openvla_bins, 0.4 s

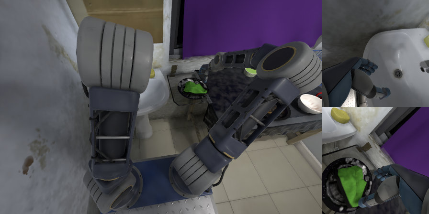R 272 -196 812, 0 59 80, -17 -79 58, 69, tips 12 -2 105, 18 80 106, 3 80 106, -11 81 102. L -201 -80 716, 26 -11 96, 74 -61 -27, 57, tips 12 -5 104, 18 -74 105, 3 -74 105, -10 -74 102. Camera 1462, 0 -59 -81

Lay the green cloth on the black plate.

done
